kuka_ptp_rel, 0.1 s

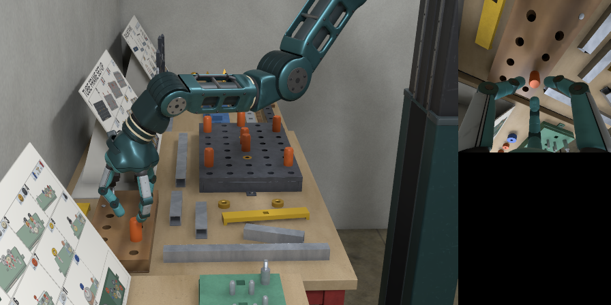R joints -32 34 64 -22 -64 -145, 561 255 57, 0 0 -100, -100 -1 0, 38, tips 0 -28 153, 24 14 153, -23 14 152. Torso joints 777. Base. Camera 425 1305 599, -4 -93 -37, -100 4 1

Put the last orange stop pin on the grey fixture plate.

PTP_REL {A1 0.02, A2 0.05, A3 -1.84, A4 -0.40, A5 1.66, A6 0.78}
